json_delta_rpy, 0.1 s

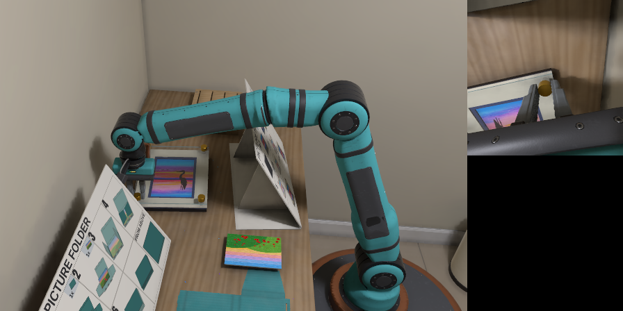R 590 544 56, 0 0 -100, 63 77 0, 21. Base. Camera -342 1015 1001, 59 -53 -61, -65 -76 4

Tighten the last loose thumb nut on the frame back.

{"arm": {"position": {"x": 0.4, "y": -0.2, "z": 0.0}, "rotation": {"roll": 0.0, "pitch": 0.0, "yaw": -11.8}, "grip": 0.12}}
